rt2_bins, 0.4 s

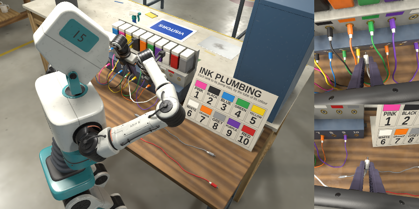R 464 -32 213, 37 7 -93, 19 -98 0, 13. L 461 268 138, 34 15 -93, 40 -92 0, 13. Base. Camera -88 -870 1071, 39 62 -69, 86 -51 3

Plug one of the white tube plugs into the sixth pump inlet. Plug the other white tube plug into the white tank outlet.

0 126 137 127 128 129 134 255 138 128 88 127 129 122 255 128 128 128
